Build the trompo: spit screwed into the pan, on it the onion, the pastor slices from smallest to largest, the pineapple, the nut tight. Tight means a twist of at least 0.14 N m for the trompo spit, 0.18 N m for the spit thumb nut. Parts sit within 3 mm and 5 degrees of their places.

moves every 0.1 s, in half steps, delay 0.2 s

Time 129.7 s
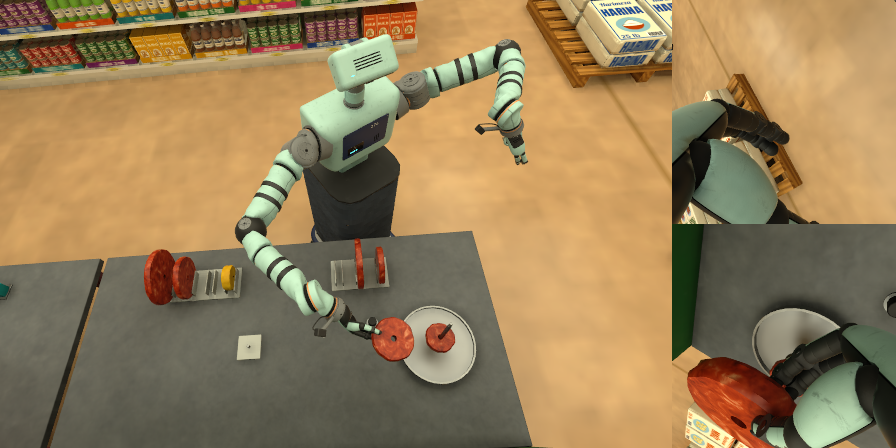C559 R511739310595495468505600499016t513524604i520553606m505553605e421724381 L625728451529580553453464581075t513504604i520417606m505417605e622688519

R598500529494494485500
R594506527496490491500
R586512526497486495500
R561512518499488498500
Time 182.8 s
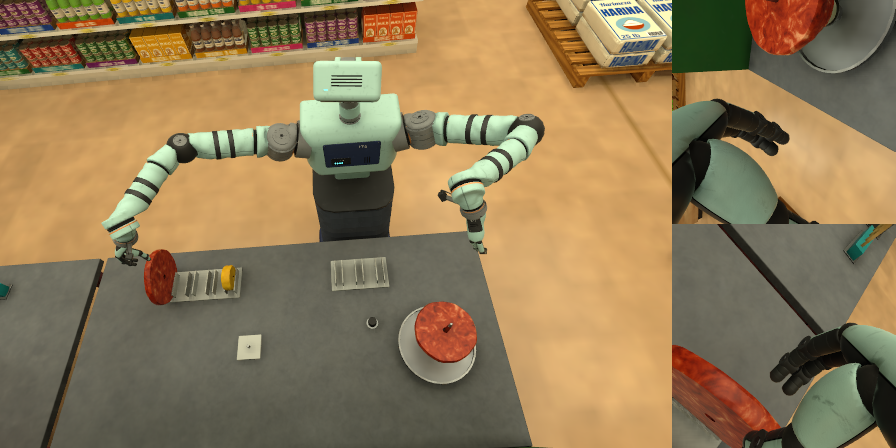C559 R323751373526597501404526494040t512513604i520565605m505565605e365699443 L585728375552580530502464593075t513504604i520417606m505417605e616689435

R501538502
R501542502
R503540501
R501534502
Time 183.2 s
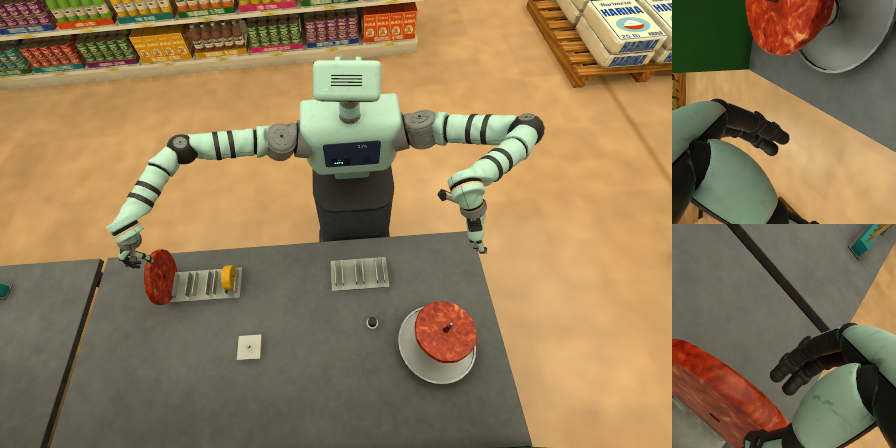C559 R323758373526597502404526494040t512513604i520565605m505565605e365700443 L585728375552580530502464593075t513504604i520417606m505417605e616689435

R502528503
R502516503
R501508502
hold
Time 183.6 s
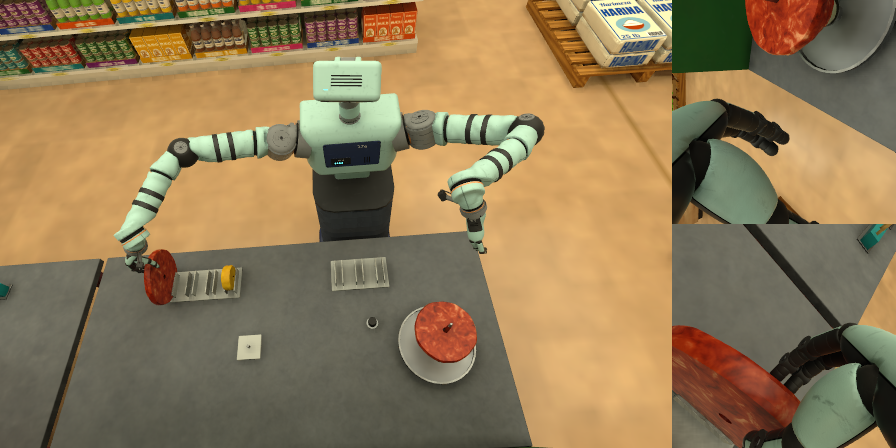C559 R323767373526597501404526494040t512513604i520565605m505565605e365702442 L585728375552580530502464593075t513504604i520417606m505417605e616689435

hold
Rt500503500i500498500m500497500
Rt500505500i500495500m500495500
Rt500505500m500495500
Rt500505500i500496500m500495500
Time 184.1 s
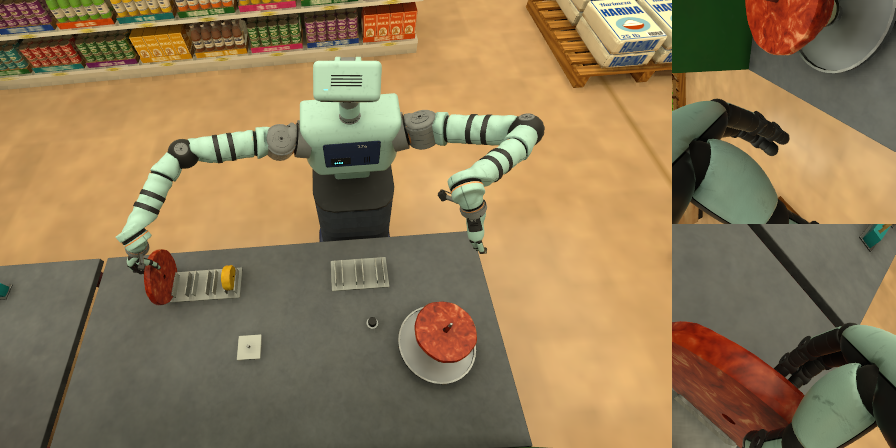C559 R323768373526597501404526494039t512514604i520565605m505565605e365703441 L585728375552580530502464593075t513504604i520417606m505417605e616689435

Rt500504500i500496500m500495500
Rt500504500i500496500m500495500
Rt500504500i500496500m500495500
Rt500504500i500496500m500495500
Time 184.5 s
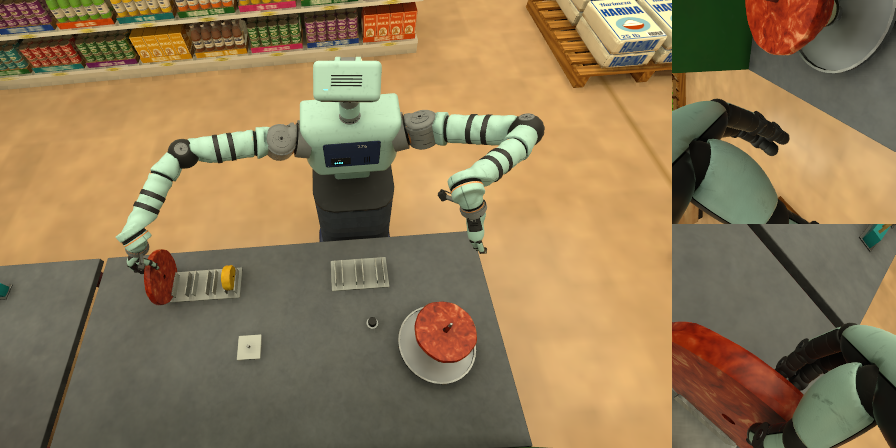C559 R323768373526597501404526494027t513519605i520559605m505558605e365703441 L585728375552580530502464593075t513504604i520417606m505417605e616689435

Rt500504500i500496501m500497500
Rt500499500i500496501m500500499
hold
Rt501511497i499496498m500494498
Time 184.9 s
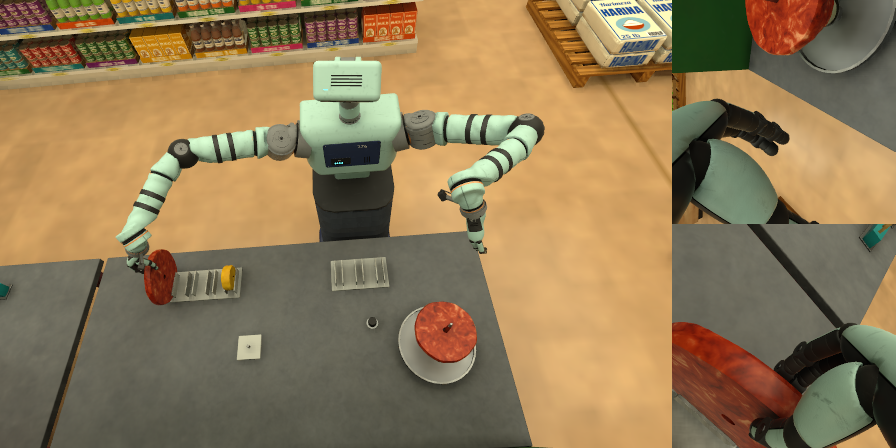C559 R323768373526597501404526494019t513523605i520555605m505554606e365703441 L585728375552580530502464593075t513504604i520417606m505417605e616689435

Rt502522493i498493497m500490497
Rt503528489i498489495m499487495
Rt503526490
R504490502
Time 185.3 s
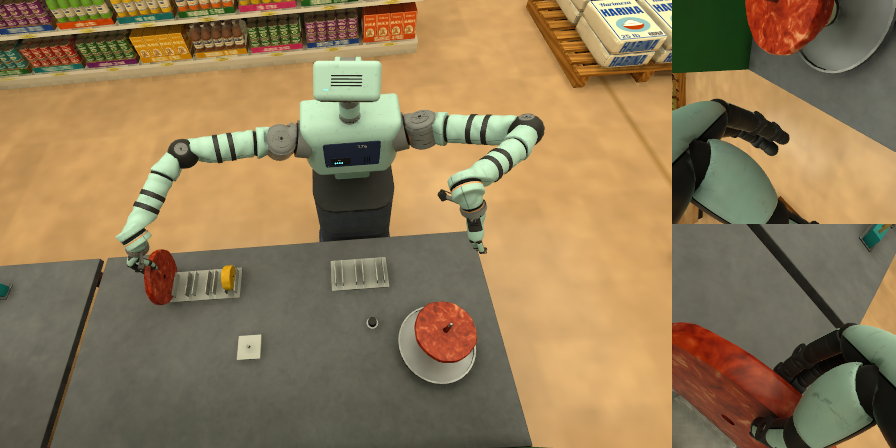C559 R323768373526597501404526494017t513524604i520553605m506553605e365703441 L585728375552580530502464593075t513504604i520417606m505417605e616689435

R504482502500502500500t503525490
R502470503i498488496m500487494
R503458505
R503448505
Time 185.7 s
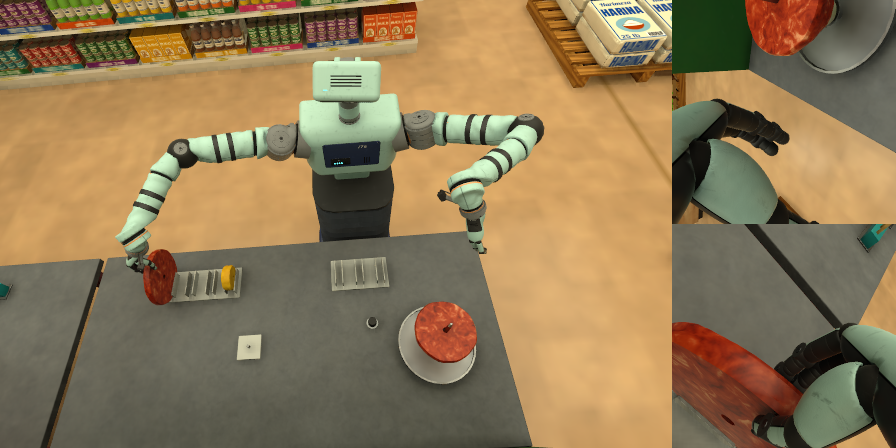C559 R323767373526597501403526495016t513525604i520553605m505553605e365703441 L584728375552580530502464593075t513504604i520417606m505417605e616689435

R504450502
R504464502
R502476503t502523491m499486494
hold
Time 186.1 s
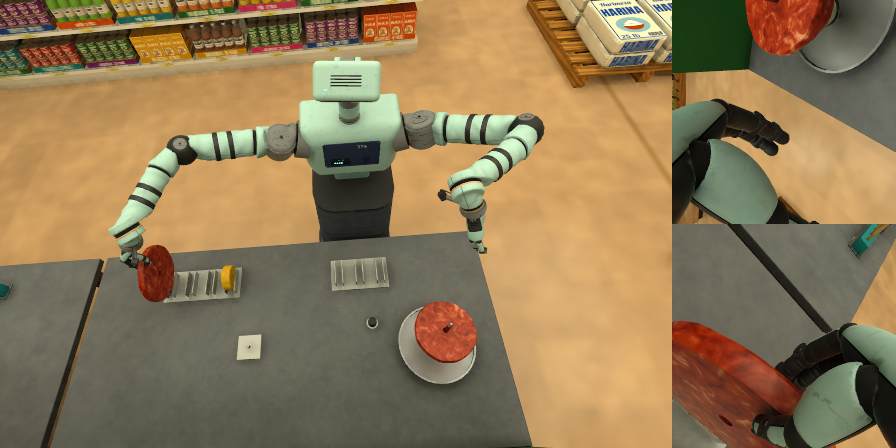C559 R323758373526597501403526495015t513526604i520554605m505553605e365700443 L585728375552580530502464593075t513504604i520417606m505417605e617689435

hold
hold
hold
hold
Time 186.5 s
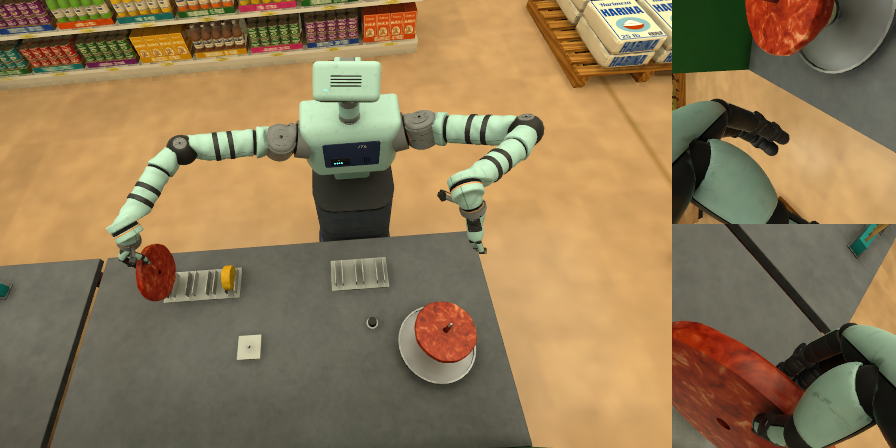C559 R323757373526597501404526495015t513526604i520554605m505553605e365700443 L584728375552580530502464593075t513504604i520417606m505417605e616689435

hold
R504490502
hold
hold
hold
